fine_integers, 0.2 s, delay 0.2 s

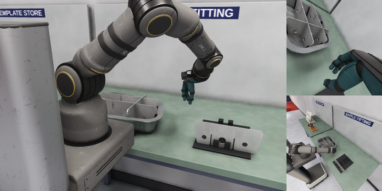R 417 -208 163, 0 2 -100, 81 59 2, 23, tips 13 21 104, 20 58 105, 5 57 105. Base. Camera -422 -402 483, 86 39 -34, 41 -91 0
41743,-20771,16272,-14188,-27941,-332,2340,1280,2144,10393,1957,5774,10511,543,5714,10498,0,0,0

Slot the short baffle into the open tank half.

39611,-31304,15762,-19577,-24522,-88,2345,1291,2139,10395,1960,5767,10513,464,5715,10496,1,17,-1
